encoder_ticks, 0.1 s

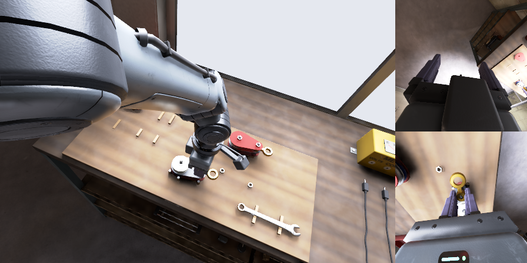R joints 12 121 -67 99 -34 23 24, 178 -704 77, 0 0 -100, -91 42 0, 21. L joints 129 -3 -115 66 -84 46 153, 527 -7 349, 0 0 -100, 0 -100 0, 94. Torso joints 547. Camera -86 -631 632, 57 -10 -82, -5 -99 9
2185,3428,1289,3178,1656,2308,2316,21,3516,2011,739,2801,1097,2573,3791,94,547

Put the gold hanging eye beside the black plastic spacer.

2183,3421,1287,3176,1659,2302,2316,13,3516,2011,739,2801,1097,2573,3791,94,547
